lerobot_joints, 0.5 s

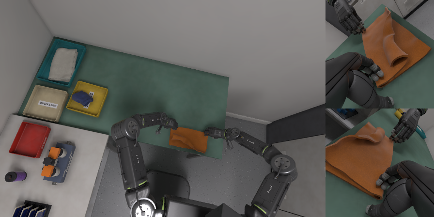R joints 95 32 -142 85 -13 24 85, 502 -137 29, 0 0 -100, 11 99 0, 40, tips 13 14 105, 18 66 105, 3 66 106, -11 65 103, -23 68 92. L joints 97 32 -143 89 -23 21 97, 493 136 31, 0 5 -100, -13 99 5, 40, tips 13 -13 105, 18 -66 105, 4 -66 105, -10 -66 102, -23 -68 92. Torso joints 758. Base. Camera 217 255 1213, 32 -4 -95, 21 -97 11
{"right_j1.pos": 95.5, "right_j2.pos": 31.8, "right_j3.pos": -142.1, "right_j4.pos": 85.2, "right_j5.pos": -13.1, "right_j6.pos": 24.1, "right_j7.pos": 85.4, "right_grip.pos": 49, "right_thumb_x.pos": 12.5, "right_thumb_y.pos": 13.6, "right_thumb_z.pos": 105.0, "right_index_x.pos": 17.6, "right_index_y.pos": 65.6, "right_index_z.pos": 105.3, "right_middle_x.pos": 3.0, "right_middle_y.pos": 66.0, "right_middle_z.pos": 105.6, "right_ring_x.pos": -10.9, "right_ring_y.pos": 65.5, "right_ring_z.pos": 102.6, "right_little_x.pos": -22.9, "right_little_y.pos": 67.9, "right_little_z.pos": 91.9, "left_j1.pos": 97.2, "left_j2.pos": 31.6, "left_j3.pos": -142.8, "left_j4.pos": 89.0, "left_j5.pos": -22.8, "left_j6.pos": 20.8, "left_j7.pos": 96.7, "left_grip.pos": 50, "left_thumb_x.pos": 12.5, "left_thumb_y.pos": -13.0, "left_thumb_z.pos": 104.8, "left_index_x.pos": 17.9, "left_index_y.pos": -65.6, "left_index_z.pos": 105.2, "left_middle_x.pos": 3.5, "left_middle_y.pos": -66.0, "left_middle_z.pos": 105.2, "left_ring_x.pos": -10.3, "left_ring_y.pos": -66.1, "left_ring_z.pos": 102.4, "left_little_x.pos": -22.9, "left_little_y.pos": -68.2, "left_little_z.pos": 91.9, "t1.pos": 757.7, "forward.pos": 0.0, "left.pos": 0.0, "turn_left.pos": 0.0}

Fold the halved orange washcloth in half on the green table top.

{"right_j1.pos": 91.9, "right_j2.pos": 32.5, "right_j3.pos": -138.1, "right_j4.pos": 82.3, "right_j5.pos": -18.8, "right_j6.pos": 25.6, "right_j7.pos": 88.7, "right_grip.pos": 49, "right_thumb_x.pos": 12.6, "right_thumb_y.pos": 13.5, "right_thumb_z.pos": 105.0, "right_index_x.pos": 17.6, "right_index_y.pos": 65.9, "right_index_z.pos": 105.4, "right_middle_x.pos": 3.1, "right_middle_y.pos": 66.1, "right_middle_z.pos": 105.6, "right_ring_x.pos": -10.9, "right_ring_y.pos": 65.5, "right_ring_z.pos": 102.6, "right_little_x.pos": -22.8, "right_little_y.pos": 68.3, "right_little_z.pos": 91.8, "left_j1.pos": 93.4, "left_j2.pos": 32.3, "left_j3.pos": -138.6, "left_j4.pos": 85.6, "left_j5.pos": -28.7, "left_j6.pos": 22.9, "left_j7.pos": 100.2, "left_grip.pos": 50, "left_thumb_x.pos": 12.6, "left_thumb_y.pos": -12.7, "left_thumb_z.pos": 104.8, "left_index_x.pos": 17.9, "left_index_y.pos": -65.7, "left_index_z.pos": 105.2, "left_middle_x.pos": 3.5, "left_middle_y.pos": -66.3, "left_middle_z.pos": 105.1, "left_ring_x.pos": -10.3, "left_ring_y.pos": -65.9, "left_ring_z.pos": 102.4, "left_little_x.pos": -22.9, "left_little_y.pos": -68.1, "left_little_z.pos": 91.9, "t1.pos": 759.9, "forward.pos": 0.0, "left.pos": 0.0, "turn_left.pos": 0.0}
